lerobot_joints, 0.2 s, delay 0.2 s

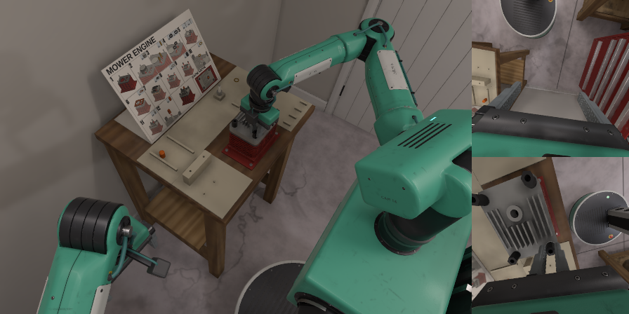R joints 97 57 -95 125 -87 89 165, 468 -243 159, 0 0 -100, -99 13 0, 16. L joints 110 65 -80 124 -66 108 -116, 420 298 329, 0 0 -100, 0 100 0, 110. Torso joints 645. Base. Camera 181 337 971, 29 -47 -83, -82 -58 4
{"right_j1.pos": 97.1, "right_j2.pos": 57.2, "right_j3.pos": -95.0, "right_j4.pos": 124.7, "right_j5.pos": -86.7, "right_j6.pos": 88.6, "right_j7.pos": 164.8, "right_grip.pos": 15, "left_j1.pos": 110.1, "left_j2.pos": 64.8, "left_j3.pos": -79.9, "left_j4.pos": 124.0, "left_j5.pos": -66.2, "left_j6.pos": 108.0, "left_j7.pos": -116.1, "left_grip.pos": 100, "t1.pos": 645.1, "forward.pos": 0.0, "left.pos": 0.0, "turn_left.pos": 0.0}

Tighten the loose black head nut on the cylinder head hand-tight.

{"right_j1.pos": 95.4, "right_j2.pos": 57.2, "right_j3.pos": -93.3, "right_j4.pos": 124.7, "right_j5.pos": -87.1, "right_j6.pos": 89.2, "right_j7.pos": 112.0, "right_grip.pos": 28, "left_j1.pos": 110.0, "left_j2.pos": 64.8, "left_j3.pos": -79.9, "left_j4.pos": 124.1, "left_j5.pos": -66.3, "left_j6.pos": 107.9, "left_j7.pos": -116.1, "left_grip.pos": 100, "t1.pos": 646.0, "forward.pos": 0.1, "left.pos": 0.0, "turn_left.pos": 0.0}
